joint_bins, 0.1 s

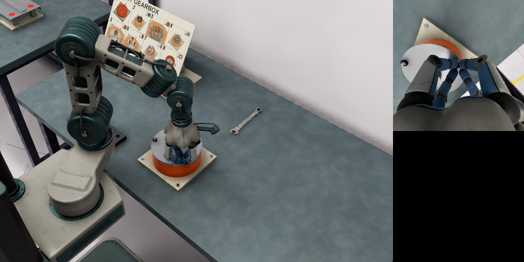R joints -28 81 -4 132 0 52 137, 368 -134 956, 0 0 -100, -99 17 0, 12, tips 0 -16 157, 15 0 156, 0 15 156, -15 0 156. Torso joints 590. Base. Camera -242 -740 1966, 52 46 -72, 67 -74 0

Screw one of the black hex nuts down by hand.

130 125 126 130 128 128 83 22 128 127 128 129 128 128 128 129 129 127 128 128 128 128 128 128
